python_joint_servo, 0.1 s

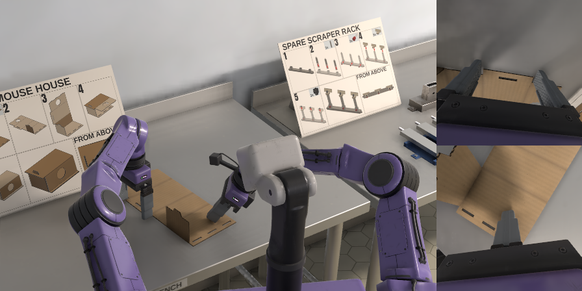R joints 130 9 46 80 -5 -49 151, 574 55 820, 15 53 -83, 96 -27 0, 0. L joints 120 19 41 50 105 101 109, 650 248 817, 0 0 -100, 82 57 0, 94. Torso joints 501. Base. Camera -858 234 1916, 84 -11 -53, -13 -99 0
right.servo_j([2.269, 0.163, 0.803, 1.399, -0.094, -0.859, 2.635])
right.gripper.move(0.000)
left.servo_j([2.099, 0.323, 0.719, 0.868, 1.829, 1.769, 1.902])
left.gripper.move(0.094)
torso.move(0.501)
base.move(0.000, 0.000, 0.000)

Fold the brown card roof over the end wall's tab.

right.servo_j([2.259, 0.157, 0.799, 1.393, -0.095, -0.860, 2.634])
left.servo_j([2.087, 0.321, 0.720, 0.861, 1.830, 1.761, 1.904])
